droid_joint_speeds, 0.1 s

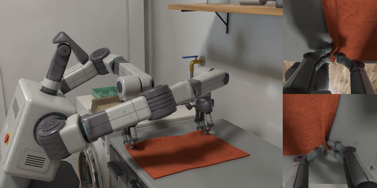R joints 134 18 -113 51 -67 91 118, 772 -135 17, 0 -4 -100, -1 100 -4, 0, tips 0 -17 143, 12 1 145, -12 -1 145. L joints 140 3 -98 93 -64 81 -2, 437 -140 17, -1 -4 -100, 1 -100 4, 0, tips 0 15 144, 12 -1 146, -12 -2 146. Torso joints 64. Camera -6 -1326 578, 37 89 -27, 92 -39 -2

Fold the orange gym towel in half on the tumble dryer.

[0.00, 0.00, 0.00, 0.00, 0.00, 0.00, 0.00, 1.00, 0.000, 0.000, 0.000, 0.000, 0.000, 0.000, 0.000, 0.000, 0.000, 0.00, 0.00, 0.00, 0.00, 0.00, 0.00, 0.00, 1.00, 0.000, 0.000, 0.000, 0.000, 0.000, 0.000, 0.000, 0.000, 0.000, 0.000]
